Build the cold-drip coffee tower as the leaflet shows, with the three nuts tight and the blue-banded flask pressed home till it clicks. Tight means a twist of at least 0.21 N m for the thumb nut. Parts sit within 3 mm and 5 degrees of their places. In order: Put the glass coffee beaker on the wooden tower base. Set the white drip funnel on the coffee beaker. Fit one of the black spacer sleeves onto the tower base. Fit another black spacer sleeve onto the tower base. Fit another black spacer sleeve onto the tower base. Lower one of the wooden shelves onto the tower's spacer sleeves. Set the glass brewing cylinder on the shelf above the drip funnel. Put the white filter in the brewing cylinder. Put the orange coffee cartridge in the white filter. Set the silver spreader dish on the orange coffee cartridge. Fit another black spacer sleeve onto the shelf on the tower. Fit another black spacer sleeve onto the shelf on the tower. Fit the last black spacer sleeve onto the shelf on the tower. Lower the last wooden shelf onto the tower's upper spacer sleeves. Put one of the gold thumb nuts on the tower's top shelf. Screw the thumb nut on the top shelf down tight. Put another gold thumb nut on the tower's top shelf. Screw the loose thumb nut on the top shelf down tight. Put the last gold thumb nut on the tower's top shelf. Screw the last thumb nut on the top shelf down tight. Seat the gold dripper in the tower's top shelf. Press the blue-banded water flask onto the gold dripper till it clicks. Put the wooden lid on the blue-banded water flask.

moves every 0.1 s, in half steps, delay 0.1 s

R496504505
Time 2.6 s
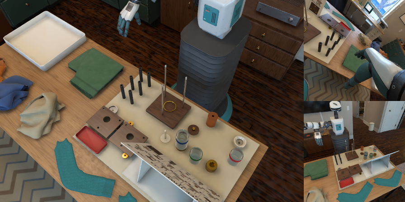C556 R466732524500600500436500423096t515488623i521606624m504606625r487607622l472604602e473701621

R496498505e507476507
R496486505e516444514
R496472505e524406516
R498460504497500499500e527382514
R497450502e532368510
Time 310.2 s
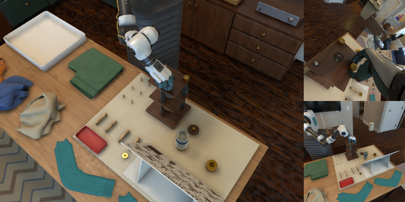C556 R504728426499600500590501457031t515524625i524570625m506570625r490540566l478540559e464722501

R500498504502404498500t500506500i500495500m500495500
R502498504500440498500t500501500
R502500504500486498500t501511497i499496499m500496498r500500499
R500500502500540500500t501523492i498491497m500491496r500500497l500500498
R500502502500578502500t503532487i498487495m500487494l501500497
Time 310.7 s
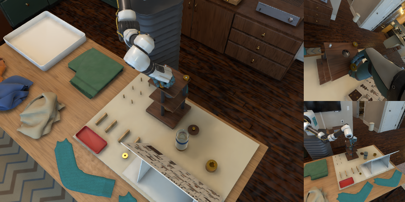C556 R504727426500600500600500506021t516528625i524564625m506564625r490540565l478540559e466709492

R502500504500600500500i498486495r500500497
R504500502498608500500i498485495m500486494r500500497l501501498
R504500502498610500500r500500497l500500498
R504500502500610500500r500500497l500500498
R504500502500614500500t504528490i498487496m499487495r500500497l500500498
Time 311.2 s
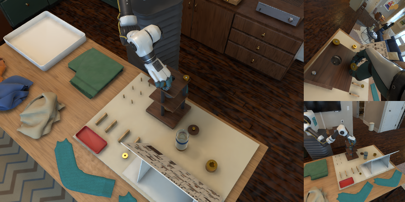C556 R504728426500600500565500424019t515530624i524564625m507564625r490540561l479540555e466725503

R502500502500612502500t504526490m499488495l500501498
R502500502500612502500t504525491i498489496r500501498l500501498
R502500502500610502500t504523492i497489497m499489496r500501498l500501498
R502500502502612504500t504522493i497490497m499490496l500501498
R502500502502612504500t504521493r499501499
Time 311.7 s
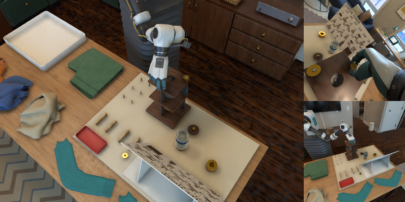C556 R504728426502600500469500405019t515530624i524564625m506564625r490541557l478541552e487726512

R502500502500608502500m500491497
R500498502500604502500t502518494i499492497m500493497
R500498502502574502500t501507498i500496499m500497499r501500500
R500498502502536502500t500499500i500501500m500501500
R500498504500478502500t501497500i500503500m500503500
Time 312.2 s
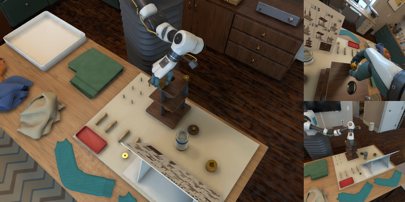C556 R504727426501600500409500458020t515529624i524564625m505564625r490541557l478542551e498710506

R502500504500428500500t501496500i500505500m500505500
R500502506500400500500t501495500i500505500m500506500r499499504l500499503
R500500504500392500500t500497500m501504500
R500500504500390500500m501501500l501498506
R500500502500390500500t499501500r500500505
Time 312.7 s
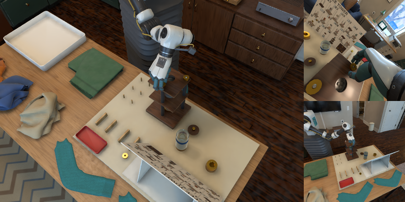C556 R504727426501600500460501408032t516523624i524570625m506571625r490540560l478541554e492722511

R500500502500388500500l500500503
R500500502500388500500r500500504l500500502
R500500504500388500500l500500502
R500500504500388498500r500500502
R500500502500390498500
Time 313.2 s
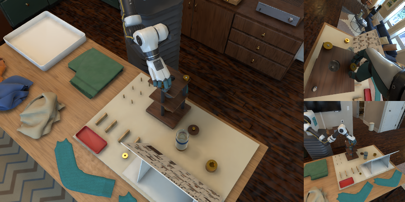C556 R504727426499600500557501418031t515524624i524570625m506570625r490540565l479540559e473727507

R500500502502390498500t500502500i500499500m500499500l500499501
R502500502502392498500t500505500i500496500m500496500
R502498502502396498500
R500500502502418498500t500505500i500496500m500496500
R500498504500454498500t500499500i500496501m500496501
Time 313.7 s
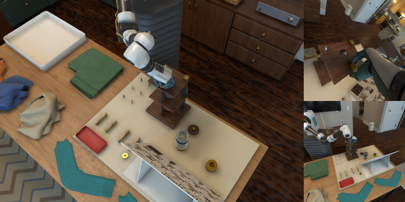C556 R504727426500600500600500500025t515527625i524566625m506567625r490540566l478539560e464713495

R502500504500504500500i500496500m500496500
R500500504500556500500t500508498i500498499m500499499l501500499
R498500504500588500500t501522494i499495497m500495497r500500497l501501498
R498502504500602500500t503531489i498490496m499490495l501500497
R502500502500608500500t504530488i498486495m499487494r500500497l501500497
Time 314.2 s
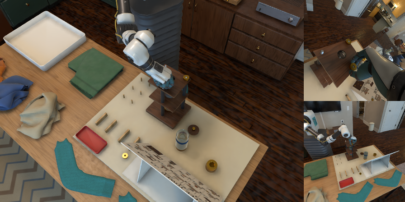C556 R504727426500600501595500468020t514530624i524565625m506565625r490540565l479539559e463716497

R504500502498610500500i498485495m499486494r500500497l501500497
R504500500498612502500r500500497
R504500500500610502500i497485495r500500497l500500498
R502500500500610502500t505528489r500500497l500500498
R502500500500610502500
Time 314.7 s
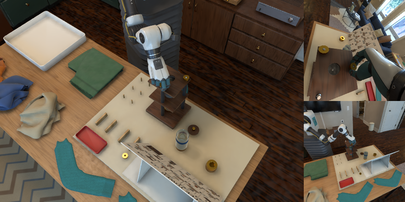C556 R504727426501600500524500403018t514531624i524564625m506564624r490540560l479539555e476728508

R502500500500612502500t504527490i497487496m500488496r500501497l500501498
R502500500500610502500t504526490m500490496l500501498
R502500500500610502500t504525491i498488496
R502500500502608502500t503524491r499501499l500501499
R500500500502598504500t503523492i499489497m500491496l500501499
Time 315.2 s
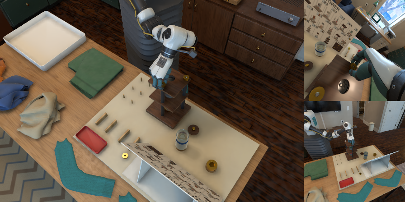C556 R504727426501600500430501428019t515530624i524564625m505564625r490541557l479540552e494720510

R500500502500558504500r500501499
R500500502500522502500i498490497r500501499l500501499
Rt505522492r500502499
Rt505521493
Rt503515496i499493498m500494498r500501500
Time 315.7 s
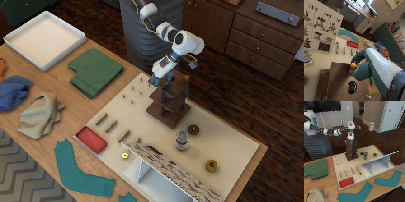C556 R504727426500600499409500458019t514530624i524564625m505564624r490543556l478542551e498710506

R500500502500502500500t500505499i500498499m500498499r500499500
R500500502500496500500t499499500i500501500m500502500
R500500502502458500500t500497500i500504500m500504500r500499500
R500502502502416500500t500496499i500505500m500505500
R500502504500396500500i500504500
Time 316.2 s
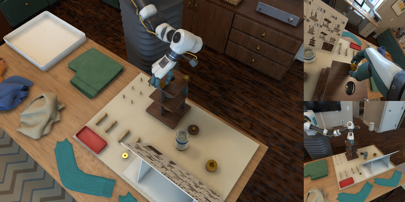C556 R504727426501600500419501441025t514526625i524566625m505567624r490542556l478542551e497712507

R498500504500392500500m500501500
R500498504500390500500t500498500r500499502l500499501
R502500504498388500500t501499500m501500500r500499506l501498505
R502500504498388500500t501500501m501501501r500499506l500498504
R502500504500388500500r500499504l501498504
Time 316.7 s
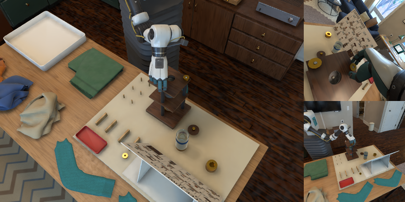C556 R504728426500600500506500400031t514523624i524569625m506569624r490541560l478540553e484727511

R502500502500390500500r500500502l500499505
R500500502500388498500i500501500r500500502
R500500504502390498500r500500502
R500500504502392498500t500506500i500496500m500495500r500500503
R502500502502392498500i500496500
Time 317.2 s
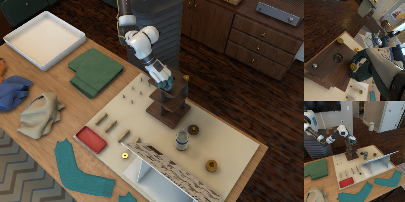C556 R504728426499600500588501452031t515524625i524570625m506570625r490540564l478539559e465723501

R502498502502398498500t500506500m500495500
R502498504502430498500t500500499i500496501m500496500
Ri500496500m500499499
R500500504500524500500t500506499i500499500m500498499
R498500502500568502500t501519495i499495498m500493497r500500498l501500499
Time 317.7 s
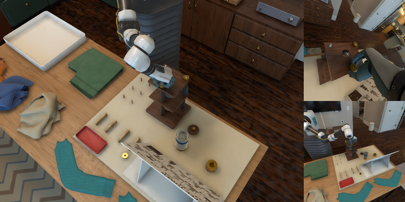C556 R504727426500600501600500509024t516525624i524564626m506564625r490540566l478539559e466708492

R498500504500596500500t502529491i498491497m499488496r500500497l501501497
R502500504498606500500t504530488i498487495m499486494
R504500504498608500500t504529489i498486495m499485494r500500497l501500497
R504500502500612500500t504527489r500500497l500500498
R502500502500612500500t504527490i498487496m500486494l500500498
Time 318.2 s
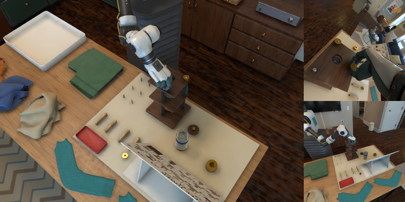C556 R504728426500600500570500428019t514530624i524564625m506564625r490540562l479540556e465724503

R502500502500612502500t504525491i498489496m500487495r500500497l500500498
R502500502500612502500t503523491m500488495l500501498
R502500502500612502500t503522493i498490497m499489496r500501497l500501498
R502500502502610502500t503520493i498491497m499490496l500501498
R502500502502612502500i498492497l500501498
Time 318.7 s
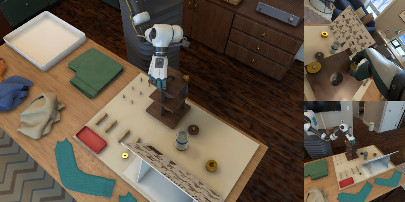C556 R504728426502600500475500403019t515530624i524564625m506564625r491541558l479541553e486727511

R502500502500610504500t503519494m500491496r499501499
R502500502500608504500t503520493r499501499l500501499
R500498502500586502500t501510497i499496499m500495498
R500498502502546502500t500501500i500500501m500500501r501499501l500499501
R500498502502496500500t500498500i500502500m500502500r501499501l500499501
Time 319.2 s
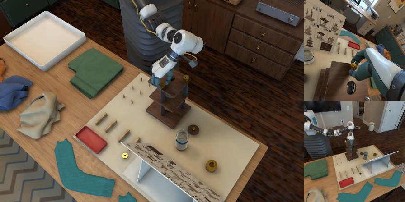C556 R504728426500600499410500457020t515529624i524564625m505564625r490542557l478542551e498711506

R500500504502444500500t501496500i500504500m500504500
R500502504500410500500i500505500m500504500
R500500504500394500500i500502500m500503500
R500500504500390500500t500498500i500501500m500502500r500499502l501500502
R500500504498390500500t500499500r500498503l501498503
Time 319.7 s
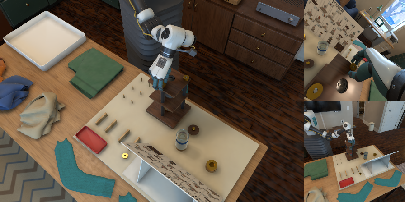C556 R504727426501600501453501412029t515525624i524569625m505569626r491541558l478541552e493721510

R502500504498388500500i500501500m501501500r499500506l501498505
R502500504500390500500r499500504l500499504
R500500502500390500500l500500503
R500500502500390500500r500500502l500500502
R500500502502390498500r500500502
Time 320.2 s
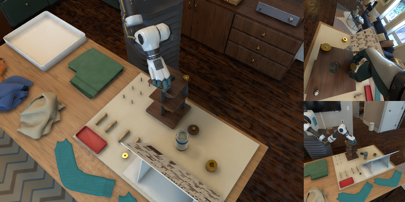C556 R504728426499600500550500414031t515524624i524569625m506570625r490540563l479539558e474728508

R502500502502390498500r500500502l500500502
R500500502502392498500t500505500i500496500m500495500
R500500502502392498500
R500498504502404498500i500496500m500494500
R502498504500442498500t500501500i500496500m500496500
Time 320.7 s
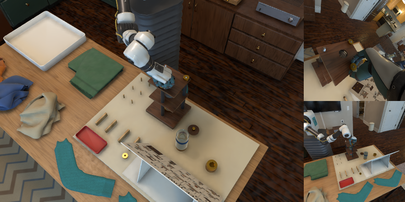C556 R504728426499600500600501495024t515527624i524566625m506566626r490540566l478539560e464715495

R502500504500486498500i500498500m500498499
R500500504500540500500t500513496i499495498m500494497r500501499l501500498
R498500504500580502500t501523493i498493498m500491496r500500497
R500500504500598500500t502525492i498491497m499490496l501500497
R502500504500606500500t503525491i498489497m499488495r500500497
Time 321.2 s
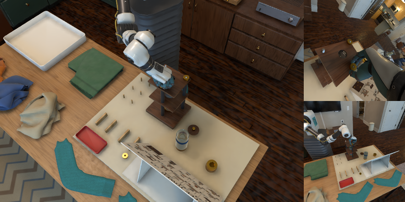C556 R504727426499600500596501473020t514529624i524564625m507564625r490540564l479539558e463716496

R502500502500612500500t504527490i498487496m499486494r500500497l501500497
R504500502500612500500t504528489i498486495m500485493
R502500502500610500500r500500497l500500498
R502500502500612502500t504527489i498487495m500486494l500500498
R502500502500612502500
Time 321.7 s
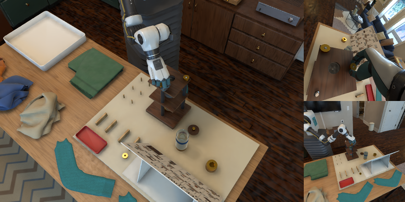C556 R504728426501600500529500404019t515530624i524564625m506564625r490540560l479539554e474728508

R502500502500612504500t503526490i498489496m499487495r500501498l500501498
R502500502500612504500
R502500502502610502500
R500500502502610502500t503525491m500488495r500501499l500501499
R500500502500604502500
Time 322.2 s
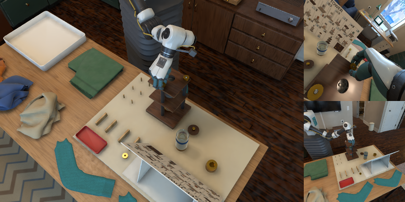C556 R504728426501600500434501424019t515530624i523564624m506563625r490541558l479540552e493721510

R500498502500570502500
R500498504500532502500i499490497r499501499l500501499
hold
Rm499489495r499501499
Rt503521493i498491498m499490496
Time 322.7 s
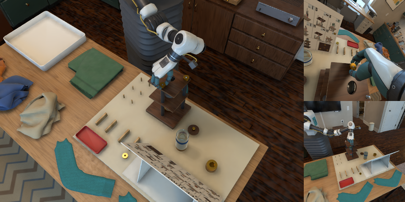C556 R504728426500600499409500458019t515529624i524564625m506563625r490542556l478542551e498710506

R500500502502502500500t501509498i499496499m500496499
R500500502500504500500t500499500i500501500m501501500
R500500502500474500500t500497500i500503500m501503500
R502500502500430500500t500496500i500505500m500505500
R500502504500404500500
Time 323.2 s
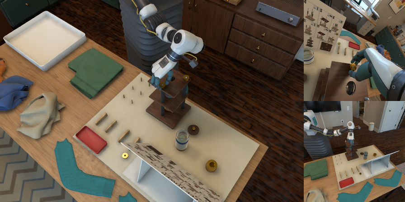C556 R504727426500600500415500447025t515526624i524566625m506566625r489542556l478542551e498711506

R500502504500392500500i500501500
R500500504500390500500t500499500m500501500r501498503l501498502
R500500502500390500500i500500501m500501500r501498506l500499502
R500502502500390500500i500501500l501498506
R500502502500390500500l500500504
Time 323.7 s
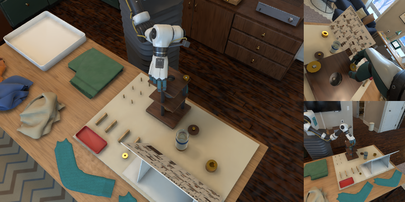C556 R504727426500600500498500400030t515524624i524568625m506569625r490540560l478540553e486726511

R500500504500390498500i500501500r500500502l500499503
R502500504500388498500r500500502l500500502
R502500504500388498500
R500500504502388498500t500501500i500499500m500498500r500500503l501500503
R500500504502390498500t500505500i500495500m500495500
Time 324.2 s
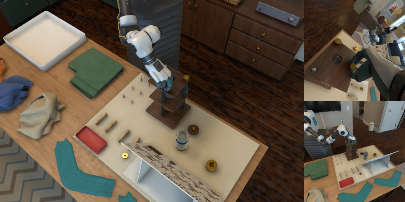C556 R504728426499600499584500445031t515524624i524570625m506570625r491540564l478540558e466724502

R500500502502392498500i500495500m500495500
R502500502502416498500t500505500i500495500m500495500
R502498502500452498500t500501500i500499500m500499500
R500498504500502500500t501512497i499494498m500495498r499500499l500500499
R500500504500554500500t502524492i498490497m500491496r500500497l500500497
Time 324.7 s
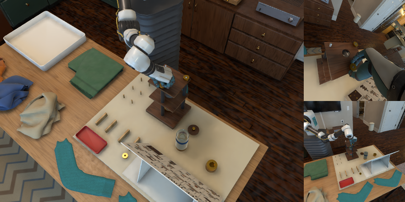C556 R504727426500600500599500511023t516526625i524565626m506565626r491540566l479539560e466708492

R500500504500588500500t502526491i498489496m500489495
R500500504500604500500t502521493i498491497m500491496r500500497
R502500502500608500500t503523491i498489496m499489495r500500497l501501498
R502500502500610500500t504526490i498487496m499488494l501501498
R502500502500610502500t504527489m499487494r500500497l501501498
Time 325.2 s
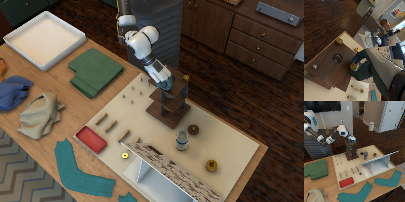C556 R504728426501600501575500434019t515530624i524564625m506564625r490540561l479540556e464723501

R502500502500610502500t504528489r500500497l500500498
R502500502500610502500t503527489m500488495l500500498
R500500502500612502500t503526490r500501498l500500498
R500500502500612504500
R500500502500612504500t503524491i498488496m500489496r499501498l500501498
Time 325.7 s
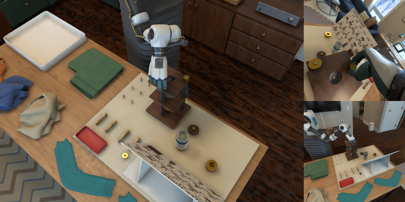C556 R504728426502600500483500401019t515530624i524564625m506564624r491541558l479541553e484727511

R500500502500610502500
R500500502500608502500t503523492i498489496m499490496r499501499
R500500502502598502500t502517495i498492498m499493497r500501500
R500500502500564502500t501505499i499498500m500498499
R500500502500518500500t500499500i500502500m501501500r500499501l500500501
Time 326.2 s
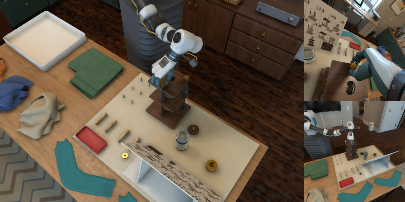C556 R504728426500600500411500455019t514529624i524563625m506564625r490542556l478542551e497712507

R500500504502460498500t501497500i500504500m501503500
R500502504502416500500t501496500i500505500m500505500
R500502504500396500500
R500500502500392500500m500502500
R500500502500390500500r500500502l501498503
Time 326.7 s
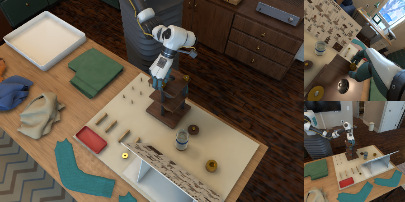C556 R504728426500600500448501415029t515524624i524569625m506569625r490541557l478541552e494720510

R502500502500390500500r500501504l500499503
R502500504498390500500m500501500r500500505l501498505
R502500504500388498500
R500500504500388498500l501499504
R500500504500388498500i499501500r500500502l500500502
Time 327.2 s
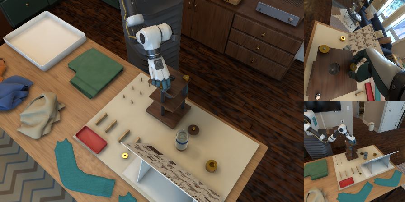C556 R504728426499600500545500411030t515524624i524569625m507570625r490541563l479539557e476728508

R500500504502390498500r500500502
R502500502502392500500t500505500i500495500m500496500r500500503l500500501
R500500502502392498500i500495500
R502500502502398498500i500495500m500496500
R500498502500430498500t500499500i500496500m500496500
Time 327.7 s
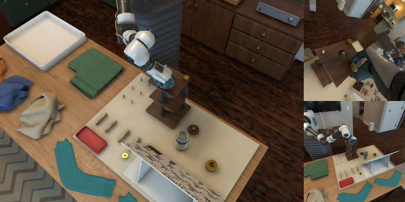C556 R504728426499600500599501489024t515527624i524566625m506567625r490540566l478539560e463716496

Ri500499500m500496500
R500500504500524500500t500511497i499496498m500497498r500500499l500500499
R498500502500570500500t502524493i498491497m499493497r500500497l501500497
R498502504500596500500t502524493i499490497
R502500504500606500500t503524492i498488496m499491496r500500497
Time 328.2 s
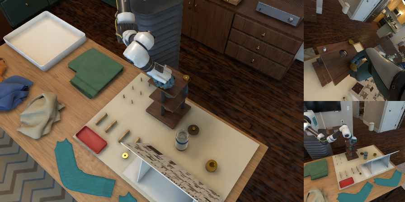C556 R504728426500600500598500479020t515529624i524564625m506564624r490540564l479539558e463714495

R504500502500608500500t503525491i498485495m500489495r500500497l501501497
R504500500500610500500t504527489i497484494m500487494
R502500500500612500500m500488495r500500497
R502500502500610502500t505528489r500500497l500500498
R502500502500612502500i498485495l500500498
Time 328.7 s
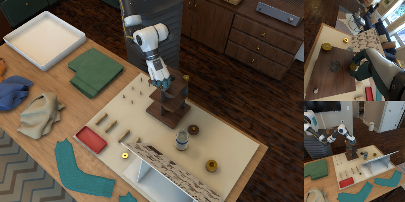C556 R504728426501600501535500406019t514530624i524564625m506564624r490540560l479540554e473728507

R500500502500612502500r500501497l500500498
R500500502500612504500
R500500502502610504500t504526490i497487496m500490496l500501499
R502500502500608502500
R502500502500606502500t504524491i497488496m500491497r499501499l500501499
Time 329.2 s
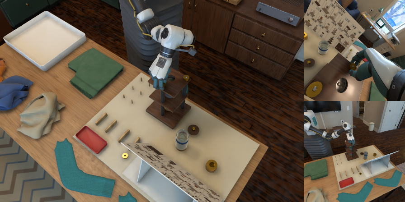C556 R504728426501600500439501420019t514530624i524563625m506564624r490541557l479540552e492722511

R500498502500584502500t504523492m499492497l500501499
R498498502500542502500i498488496r500501499
R498500504500512500500t505522492i498489496r500501499
hold
hold
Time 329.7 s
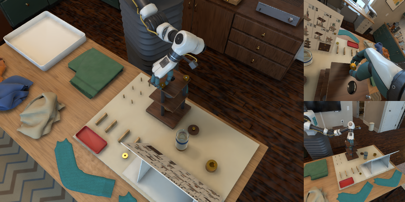C556 R504728426500600499409500458019t514530624i524564625m505564624r490542556l478542551e498710506

R500500502502504500500t502511497i499494499m500496499
R500500502502500500500t499500500i500500501m500501500
R500500502502464500500t499498500i500502500m500503500
R500502504500424500500t499497500i500504500m500505500
R500502504500400500500t499497499i500504499
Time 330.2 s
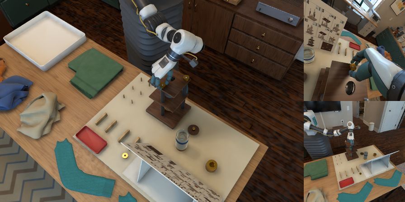C556 R504727426500600500417500443024t515526624i524565626m505566624r490543556l478542551e497712506

R500500504500392500500m500502500
R500500502500390500500t500498500i500502500r500499502l500499501
R502502502500390500500m501501500r500498506l501498506
R502502502500388500500t501500501r500499505l500499504
R502500504500390498500r500499503l500499503
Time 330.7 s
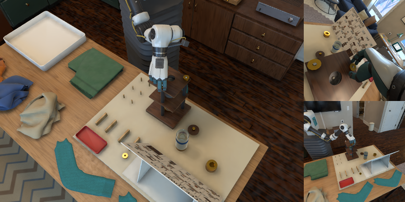C556 R504728426499600500502500400031t514524624i524569625m506569625r490541559l478540554e485727511

R500500504500390498500t501500500m500501501r500500502l500500502
R500500504500390498500r500500502
R502500502502390498500r500500502
R502498502502388498500t500503500i500496500m500496500r500499504l501499503
R502500502502390498500t500505500i500495500m500494500
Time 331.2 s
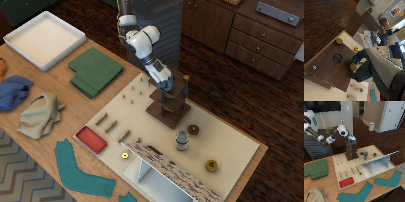C556 R504728426499600500585501448031t515524624i524569625m506570626r490541563l478540557e465724502

R500500502502394498500i500495500
R500498504502422498500t500501500i500495500m500495500
R502498504500462498500t500505499i499498499m500498499
R500500504500514500500t501517495i498492497m500493496r500501498l500501498
R498500504500562500500t502529489i498488495m500489494r500500497l501500497
